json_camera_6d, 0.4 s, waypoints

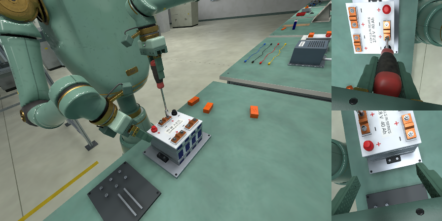R -89 66 468, 47 45 76, 72 30 -62, 94. L -26 -130 533, 21 83 51, -53 -34 78, 29. Base. Camera 504, -15 -81 -57
{"right": {"position": [-0.089, 0.066, 0.468], "rotation": [0.503, -0.844, 0.185, 0.725, 0.295, -0.623], "gripper": 0.094}, "left": {"position": [-0.026, -0.130, 0.533], "rotation": [-0.824, 0.431, -0.367, -0.526, -0.344, 0.778], "gripper": 0.029}, "base": [0.000, 0.000, 0.000]}

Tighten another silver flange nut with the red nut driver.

{"right": {"position": [-0.089, 0.066, 0.468], "rotation": [0.503, -0.844, 0.184, 0.725, 0.296, -0.622], "gripper": 0.094}, "left": {"position": [-0.027, -0.130, 0.535], "rotation": [-0.755, 0.470, -0.457, -0.621, -0.290, 0.728], "gripper": 0.020}, "base": [0.000, 0.000, 0.000]}
